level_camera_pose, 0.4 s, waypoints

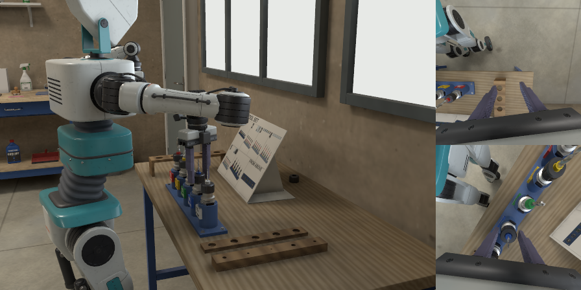R -68 437 1336, 0 100 0, 72 0 70, 54. L -365 285 1843, 0 100 0, -47 0 88, 64. Base. Camera 580, 0 24 97, 100 1 0
R483609584500600500572500570054 L409571711500600500453500588064 B500500500

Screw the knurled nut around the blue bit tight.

R483609584500600500509500600054
